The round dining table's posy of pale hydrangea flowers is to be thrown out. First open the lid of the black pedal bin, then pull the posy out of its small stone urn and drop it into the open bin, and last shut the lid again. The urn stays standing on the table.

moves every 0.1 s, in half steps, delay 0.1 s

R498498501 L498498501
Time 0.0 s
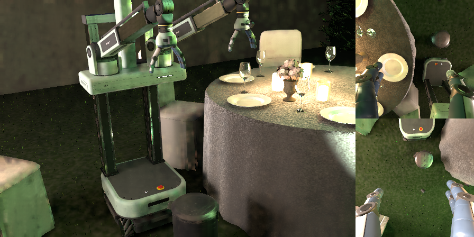C520 R484569611501600499589500546126t500425646i512574647m488574647e469517631 L578566706501600500411501455126t500575645i512426647m488426647e558516717

R494498496 L497500497
R486498491500502500500 L494504491501500497500t500499500i500501500m500501500
R470498480500506500500 L488510481500502494500t500497501i500502501m500502501
R451498470500512500500 L480516471501504491500t500493503i500505502m500505502
R434498458500516500500 L472524462501506487500t500497501i500503501m500503501
R418498451500518500500 L464532452503506481500t500490503i500508502m500508502
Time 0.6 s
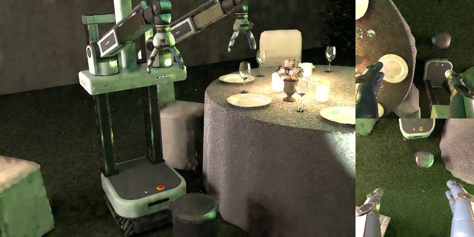C520 R479569608501600499591500542126t500425646i512574647m488574647e464517627 L576568703504600500410503456125t500571647i512429648m488429648e554519714

R409498446500518500500 L455540442502508478500t500499498i500502499m500502499
R403498446500520500500 L451546436503508475500t500501499i500498499m500498499
R402500449500520500500 L445552432502510473500t500494501i500504501m500504501
R401500451500520500500 L440556431504510473500t500499499i500502499m500502499
R400500454500520500500 L436556431503510471500t500498498i500502499m500502499
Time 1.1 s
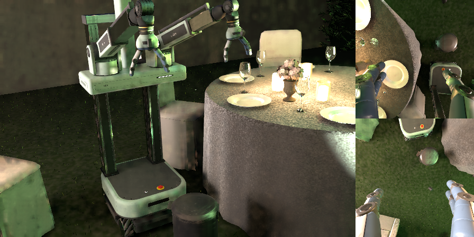C520 R462569597501600499595499530126t500425646i512574647m488574647e449517618 L568577691519598502410518461115t500565648i512433648m488433648e537528704

R399498457500520500500 L433558434503510471500t500500497i500500498m500500498
R396498460500520500500 L432558437501510471500t500498499i500502499m500502499
R395498462498520501500 L431560439502510473500t500497500i500504500m500504500
R393500465499520503500 L428562443502510473500t500497500i500505500m500505500
R393500470499520503500 L426562444503512471500t500497500i500505500m500505500
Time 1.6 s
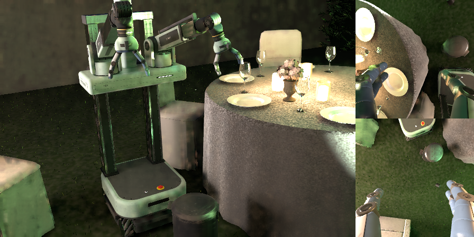C520 R442569589501600499599499517126t500425646i512574647m488574647e432518611 L556589678538593503413537467108t500563646i512437647m488437647e517541695

R392500472501520502500 L425564446503512471500i500504500m500504500
R391498475500520500500 L424566449503512471500t500498500i500504500m500504500
R390498477500522500500 L422568451502510473500t500498500i500505500m500505500
R391498481500522500500 L419568455502510473500t500496500
R391498485500520500500 L418570457501510471500t500502500i500505500m500505500
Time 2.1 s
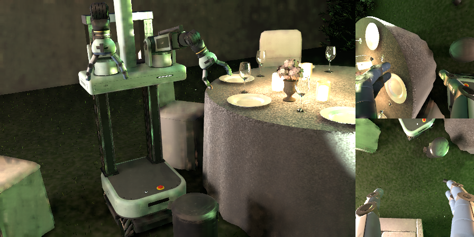C520 R418569583501600499600499502126t500425646i512574647m488574647e414518607 L540603667557582502421556475096t500558646i512445647m488445647e497556688

R392498487500520500500 L418572462503510471500t500496500
R395498490500520500500 L419574464503510471500t500486501i500511501m500511501
R403498494501518502500 L417574464504512473500t500494500i500505500m500505500
R419498496501516502500 L413574466502512473500t500496500i500504500m500504500
R438498497 L412574468502512473500t500500499i500502499m500502499
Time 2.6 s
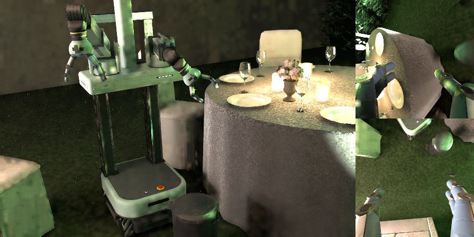C520 R400569580501600499599499490126t500425646i512574647m488574647e397518604 L526616659571571500431570482080t500550646i512453647m488453647e477574683

R461498498498508501500 L411576471502510473500t500500499i500502500m500502500
R478498500 L410578474504510473500t500487499i500512499m500512499
L409580476504510473500t500495500i500505500m500505500
L408582479504510473500t500496500i500504500m500504500
L405584482503510471500t500499500i500501500m500501500
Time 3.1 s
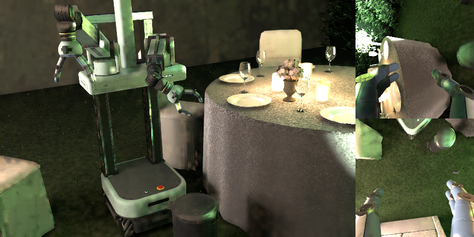C520 R393569580500600499599499485126t500425646i512574647m488574647e392518605 L508631653583556496444582488065t500543645i512461646m488461646e458593679

L404584487503510471500t500494500i500505500m500505500
L403586489502510473500t500495500i500503500m500503500
L402586492502510473500t500499500i500501500m500501500
L401588494504512473500t500491499i500508499m500508499
L399588495504512473500t500495500i500504500m500504500
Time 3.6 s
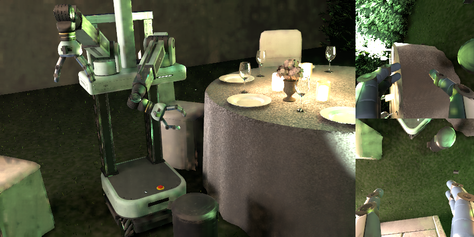C520 R393569580500600499599499485126t500425646i512574647m488574647e393518605 L490647650592539491461592494059t500539645i512463646m488463646e438616677

L398588498504510473500t500495500i500504500m500504500
L397588500504510473500t500497500i500503500m500503500
L402586503503510475500t500490498i500508499m500508499
L407580505503508475500t500495500i500503500m500503500
L418572505503508480500t500490498i500508499m500508499
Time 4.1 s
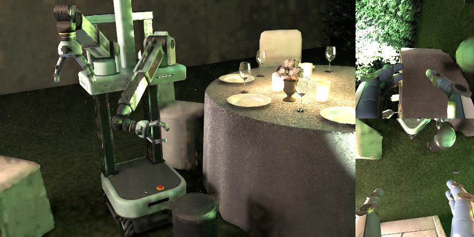C520 R393569580500600499599499485126t500425646i512574647m488574647e393518605 L469664649597521485478598499039t500529644i512472646m488472646e418640677

L427562506501506482500t500498500i500502500m500502500
L444548505501506487500t500503501i500499501m500499501
L461534505501504491500
L477522503501502493500
hold
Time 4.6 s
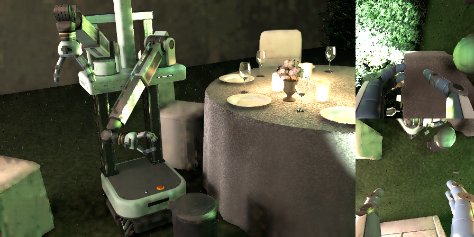C520 R393569580500600499599499485126t500425646i512574647m488574647e393518605 L457675650598511482489599501038t500528645i512473647m488473647e408654678

hold
L498500501
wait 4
R503498501
R503496501 L503498501
hold
R503496501
hold
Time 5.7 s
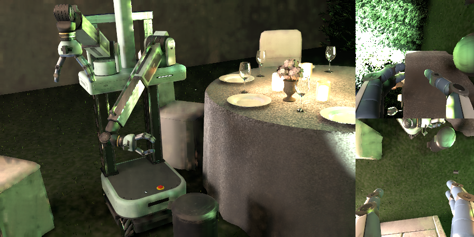C520 R393569580500600499599499485126t500425646i512574647m488574647e393517605 L456675650598510482490600501039t500529645i512472647m488472647e407655678

R503498501
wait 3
R503502501 L500502500
R503510501e500512500 L500508500e500510500
R503520501 L500520500
R500528500e500530500 L502528499e500528500
R500528500e500532500 L502530499e500530500
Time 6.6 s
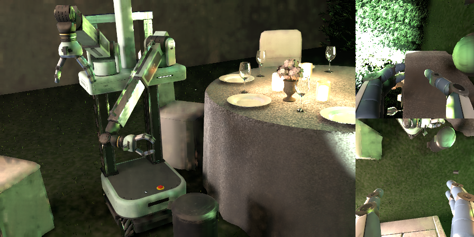C520 R393571580500600499599499485126t500425646i512574647m488574647e393520605 L456677650598510482490600501039t500529645i512472647m488472647e407657677

R500532500e499534498 L503532501e500534500
R501540502e500544500 L501540502e500540500
R503546501e501550497 L501546502e500548500
R503550501e502554499 L500550500e498552501
R503552501e500556500 L500552500e500554500
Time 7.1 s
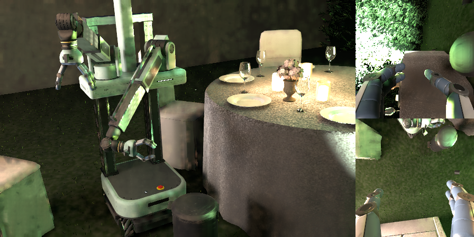C520 R393579580500600499599499485126t500425646i512574647m488574647e393528605 L456685650598510482490600501039t500529645i512472647m488472647e407666677

R503554501e500558500 L500556500e500556500
R500546500e500550500 L502548499e500548500
R500538500e499540498 L503538501e500538500
R500528500e499532498 L503528501e500528500
R503528501e501532497 L501528502e500530500
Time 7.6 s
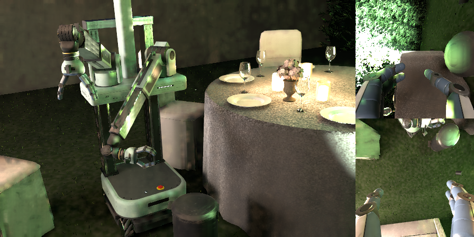C520 R393589580500600499599499485126t500425646i512574647m488574647e393537605 L456695650598509482491600501039t500529645i512472647m488472647e407675677

R503534501e500538500 L500534500e498536501
R503544501e502548499 L500544500e498546501
R503552501e500554500 L500552500e498554501
R501552502e500556500 L500554500e500554500
R500538500e500542500 L500540500e500540500
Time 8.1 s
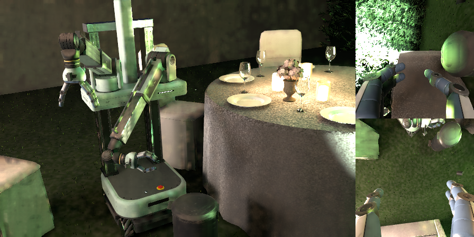C520 R393597580500600499599499485126t500425646i512574647m488574647e393546605 L456703650598510482490600501039t500529645i512472647m488472647e407683677

R500524500e499528498 L503526501e500526500
R500518500e499522498 L503518501e501520502
R503526501e500530500 L503526501e500526500
R503536501e500540500 L500536500e500538500
R503548501e502552499 L500548500e498550501
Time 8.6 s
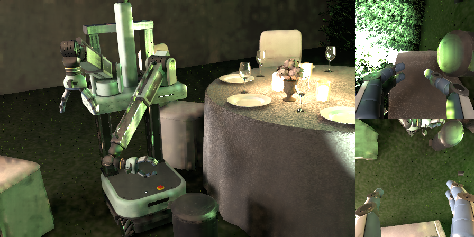C520 R393603580500600499599499485126t500425646i512574647m488574647e393552605 L456709650598510482490600501039t500529645i512472647m488472647e407689677

R503552501e500554500 L500552500e498554501
R501548502e500552500 L500550500e498552501
R500548500e500552500 L500550500e500550500
R500542500e499546498 L500544500e500544500
hold
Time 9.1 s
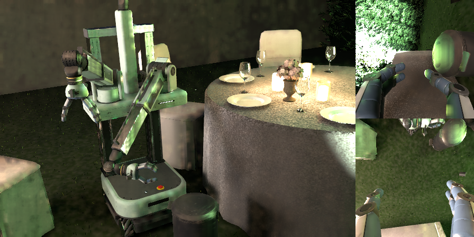C520 R393613580500600499599499485126t500425646i512574647m488574647e393562605 L456719650598510482491600501039t500529645i512472647m488472647e407699677

hold
hold
hold
hold
hold
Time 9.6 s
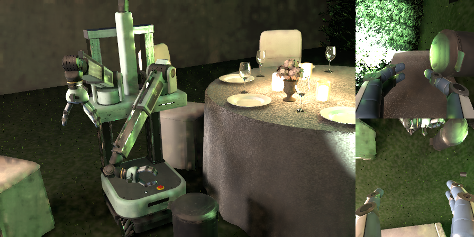C520 R393616580500600499599499485126t500425646i512574647m488574647e393563605 L456722650598510482490600501039t500529645i512472647m488472647e407701677

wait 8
R501506502e500508500 L500506500e500508500
R501518502e500520500 L500518500e500522500
R502534499e500536500 L500536500e502538499
R502550499e500552500 L500550500e500552500
R502562499e500564500 L500562500e500564500
R501572502e500572500 L501572502e500572500
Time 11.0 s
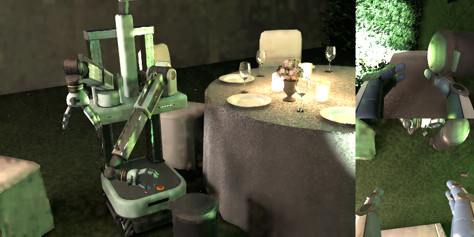C520 R393622580500600499599499485126t500425646i512574647m488574647e393571605 L456728650598510482490600501039t500529645i512472647m488472647e407708677

R501566502e500566500 L503566501e500568500
R501562502e500564500 L503564501e500564500
R502558499e500560500 L502560499e500560500
R502552499e500554500 L500552500e500554500
R502550499e500552500 L500550500e500552500
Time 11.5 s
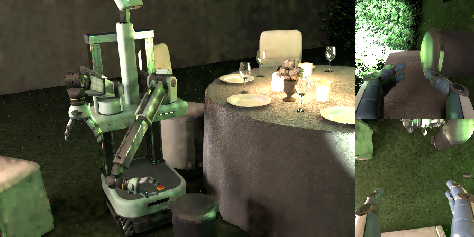C520 R393635580500600499599499485126t500425646i512574647m488574647e393583605 L456741650598510482491600501039t500529645i512472647m488472647e407721677

R501552502e500554500 L500552500e500554500
R501550502e500552500 L500550500e498554501
R501552502e500554500 L500554500e500556500
R502552499e500554500 L500552500e500554500
R502552499e500554500 L500554500e500556500
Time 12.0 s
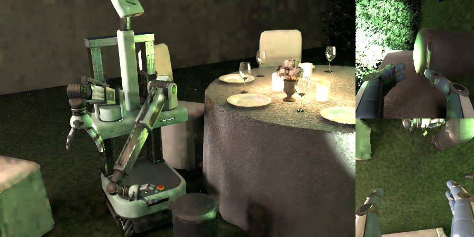C520 R393645580500600499599499485126t500425646i512574647m488574647e393594605 L456751650598510482491600501039t500529645i512472647m488472647e407732677

R502548499e500552500 L501550502e501552502
R501538502e500542500 L501538502e502540499
R501524502 L500524500
L500510500
hold
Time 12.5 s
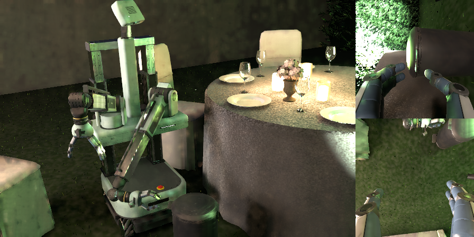C520 R393653580500600499599499485126t500425646i512574647m488574647e393601605 L456760650598510482490600501039t500529645i512472647m488472647e407739677

hold
hold
hold
L506500500i500501500m500501500
L512500497
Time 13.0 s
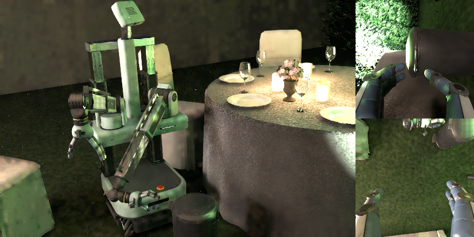C520 R393654580500600499599499485126t500425646i512574647m488574647e393601605 L456760650598510482490600501039t500529645i512473647m488473647e407739677

L522502496t500495499i500504499m500504499
L529502493t500496500i500505500m500505500
L538504491t500496500i500504500m500504500
L543504489t500497500i500503500m500503500
L545504489500498500500t500486496i500511497m500511497
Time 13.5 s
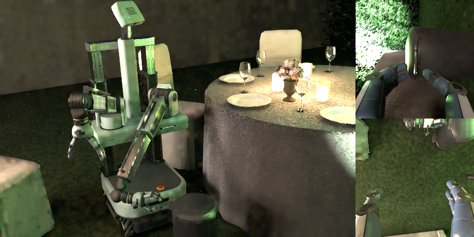C520 R393654580500600499599499485126t500425646i512574647m488574647e393601605 L462761649598510482491600501030t500525645i512477647m488477647e412740676

L545504489t500496500i500505500m500505500
L545504489t500498501
L541504490t500500501i500501500m500501500
L534502493t500499501i500500501m500500501
L524502495t500495499i500504499m500504499
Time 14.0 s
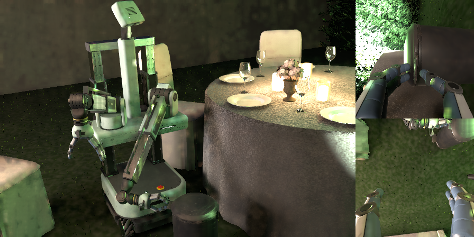C520 R393654580500600499599499485126t500425646i512574647m488574647e393602605 L470762647598509483491600501018t500518645i512483646m488483646e419740674

L514500497t500501501i500499501m500499501
L508500499t500501500i500499500m500499500
Lt500502501
hold
hold
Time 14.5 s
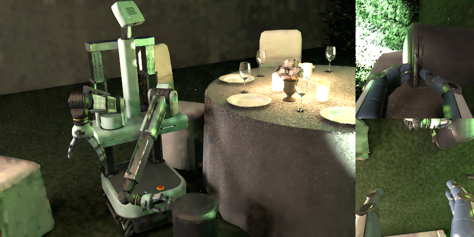C520 R393654580500600499599499485126t500425646i512574647m488574647e393602605 L472762646598509483491600501018t500518646i512483646m488483646e420741674

Lt500495500i500504500m500504500
hold
Lt500495500i500504500m500504500
Lt500495500i500505500m500505500
Lt500495500
Lt500500499i500505500m500505500
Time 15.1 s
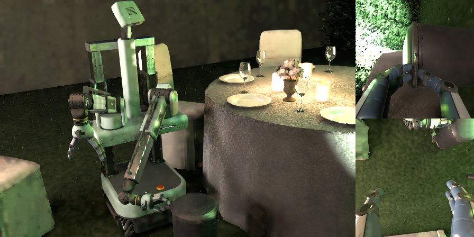C520 R393654580500600499599499485126t500425646i512574647m488574647e393602605 L472762646598509483491600501006t500512646i512489646m488489646e420741674

Lt500501499i500505500m500505500
Lt500501500i500505500m500505500
Li500505500m500505500
Lt500496499i500501499m500501499
Lt500492497i500503498m500503498
Lt500489495i500505496m500505496
Lt500491496i500506497m500506497
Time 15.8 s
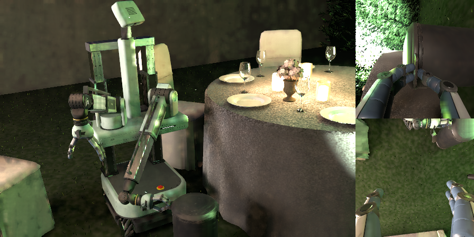C520 R393654580500600499599499485126t500425646i512574647m488574647e393602605 L472762646598509483491600501001t500511645i512493646m488493646e420741674

Lt500491496i500507497m500507497
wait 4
L498498501
hold
hold
L498492501499500503500
L498486501500500506500
L500472500502500510500
L502458499503500514500
L504444500504500520500
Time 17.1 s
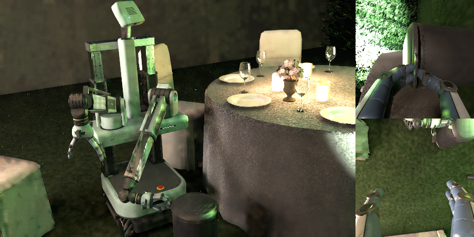C520 R393654580500600499599499485126t500425646i512574647m488574647e393602605 L472758646597515483485599502001t500511645i512493646m488493646e421736674

L506434500503500523500
L508428499504500526500
L513424499504500526500
L518422497505500528500
L521422498505500528500
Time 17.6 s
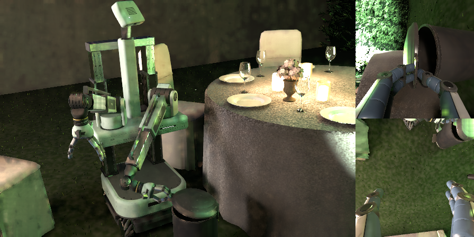C520 R393654580500600499599499485126t500425646i512574647m488574647e393602605 L474746646594530483470595504001t500511645i512493646m488493646e425715675

L525422497505500528500
L528424495505500528500
L532426494505500528500
L535426495505500528500
L538428493505500528500
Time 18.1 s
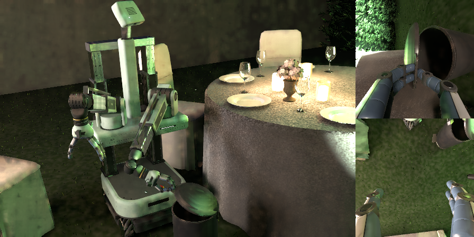C520 R393654580500600499599499485126t500425646i512574647m488574647e393602605 L480732645586549485452587507001t500511645i512493646m488493646e434693676

L541430494505500528500
L543432494504500526500
L545436493506500526500
L543444494505500524500
L538452493504500520500
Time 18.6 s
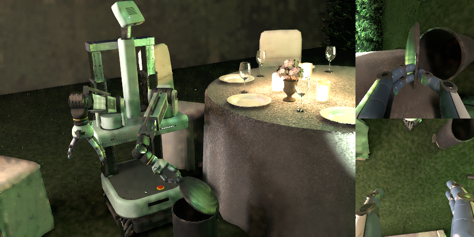C520 R393654580500600499599499485126t500425646i512574647m488574647e393602605 L488720644576564487437577510001t500511645i512493646m488493646e447675675

L531464496502500516500
L523474497
L513484499500500506500
hold
hold
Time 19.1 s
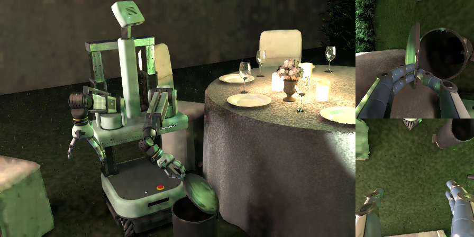C520 R393654580500600499599499485126t500425646i512574647m488574647e393602605 L492716643570570487431571510001t500511645i512493646m488493646e453669674

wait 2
L504492500501500502500
L511486500502500506500
L523478497502500510500
L535468495502500516500
L546460492504500520500
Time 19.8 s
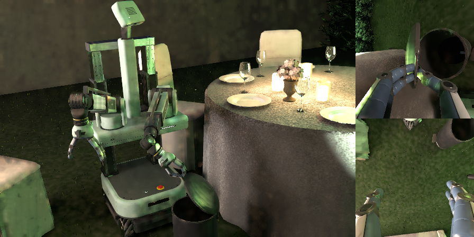C520 R393654580500600499599499485126t500425646i512574647m488574647e393602605 L494714642568572488428569511001t500511645i512493646m488493646e456665674

L556456490503500525500
L564454487504500526500
L568456486505500528500
L570458487505500528500
L572462486505500528500
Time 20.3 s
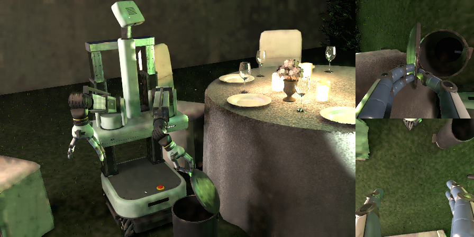C520 R393654580500600499599499485126t500425646i512574647m488574647e393602605 L505706640555583490418555513000t500511645i512493646m488493646e472653670

L572466486505500528500
L574470486505500528500
L574474486505500528500
L574478486505500528500
L571482484504500526500
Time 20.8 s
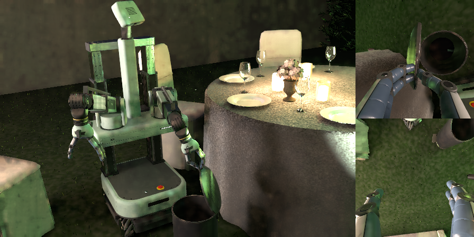C520 R393654580500600499599499485126t500425646i512574647m488574647e393602605 L519700638537592493409538514000t500511645i512493646m488493646e492644666

L564486487503500525500
L552492490503500518500
L538496491503500512500
L522498496
hold
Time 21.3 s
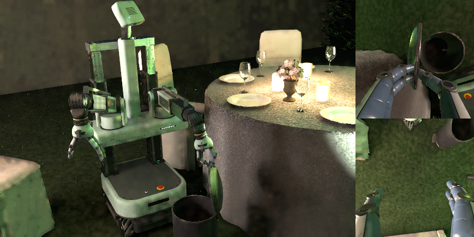C520 R393654580500600499599499485126t500425646i512574647m488574647e393602605 L530698636524597495404525515000t500511645i512493646m488493646e506641662

L504502499501500502500
hold
hold
hold
L500502500
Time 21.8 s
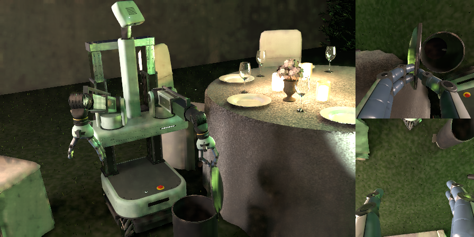C520 R393654580500600499599499485126t500425646i512574647m488574647e393602605 L531698636523597495404524515000t500511645i512493646m488493646e507641662

L506502498500500500500
L510500498501500502500
L514500497
L514500497500500504500
L516498498
L516498498500500504500
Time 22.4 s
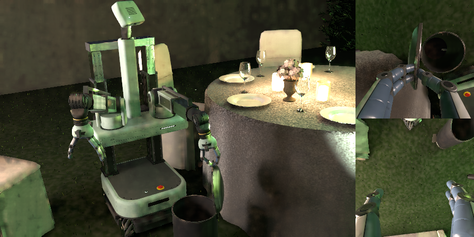C520 R393654580500600499599499485126t500425646i512574647m488574647e393602605 L533697636521598495404522515000t500511645i512493646m488493646e511640661

L516498498501500504500
L516498498501500504500
L516498498501500504500
L516498498
L516498498500500504500
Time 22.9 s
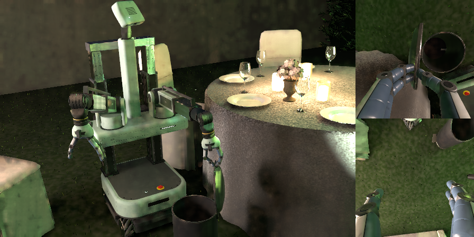C520 R393654580500600499599499485126t500425646i512574647m488574647e393602605 L536697635519598496403519515000t500511645i512493646m488493646e515640660

L516498498
L514498499500500504500
L514498499
L516498498501500504500
L517498500
